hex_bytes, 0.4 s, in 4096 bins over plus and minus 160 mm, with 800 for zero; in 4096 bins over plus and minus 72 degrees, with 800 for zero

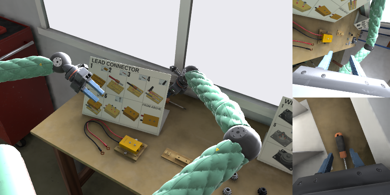R 129 935 1116, -44 84 31, 56 -1 83, 52. L -194 745 874, 76 53 -38, 47 -85 -24, 54. Base. Camera 1858, 1 65 76, 100 -1 0

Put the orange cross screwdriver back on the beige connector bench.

8087294AA8008008008707FE7FF7FD800800800825800800800
